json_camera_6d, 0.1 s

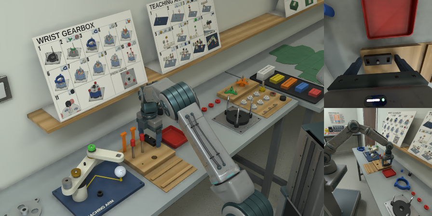R -53 133 1564, 0 84 54, 71 38 -59, 96. Base. Camera 989, 0 -84 -54
{"arm": {"position": [-0.053, 0.133, 1.564], "rotation": [0.705, -0.380, 0.599, 0.709, 0.379, -0.595], "gripper": 0.096}, "base": [0.000, 0.000, 0.000]}

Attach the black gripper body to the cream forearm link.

{"arm": {"position": [-0.053, 0.133, 1.564], "rotation": [0.705, -0.380, 0.598, 0.709, 0.379, -0.595], "gripper": 0.056}, "base": [0.000, 0.000, 0.000]}
